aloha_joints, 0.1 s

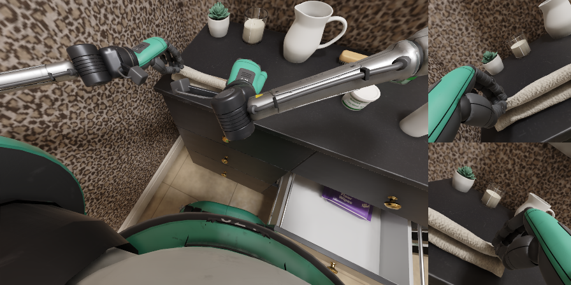R joints 109 14 -114 122 28 -95 129, 464 49 921, 46 10 -88, 88 -16 44, 0, tips 15 50 119, 20 55 125, 4 55 124, -12 51 121, -28 53 109. L joints 4 89 -14 130 26 -21 67, 501 234 918, 39 -27 -88, -86 22 -45, 0, tips 16 -47 121, 21 -60 126, 4 -57 125, -13 -52 121, -28 -54 109. Torso joints 221. Base. Head 14 55. Camera 132 18 1249, 42 14 -89, 24 -97 -4
[0.075, 1.545, -0.240, 2.263, 0.447, -0.371, 1.171, 0.00, 0.016, -0.047, 0.121, 0.021, -0.060, 0.126, 0.004, -0.057, 0.125, -0.013, -0.052, 0.121, -0.028, -0.054, 0.109, 1.905, 0.238, -1.992, 2.133, 0.493, -1.649, 2.257, 0.00, 0.015, 0.050, 0.119, 0.020, 0.055, 0.125, 0.004, 0.055, 0.124, -0.012, 0.051, 0.121, -0.028, 0.053, 0.109, 0.221, 0.000, 0.000, 0.000, 0.243, 0.961]

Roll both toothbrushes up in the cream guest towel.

[0.153, 1.654, -0.438, 2.293, -0.125, -0.325, 1.747, 0.00, 0.018, -0.066, 0.111, 0.020, -0.043, 0.118, 0.005, -0.049, 0.121, -0.013, -0.052, 0.121, -0.028, -0.054, 0.109, 1.888, 0.184, -2.038, 2.143, 0.446, -1.715, 2.311, 0.00, 0.018, 0.065, 0.111, 0.020, 0.041, 0.118, 0.005, 0.049, 0.121, -0.012, 0.052, 0.121, -0.028, 0.054, 0.109, 0.222, 0.000, 0.000, 0.000, 0.242, 0.959]
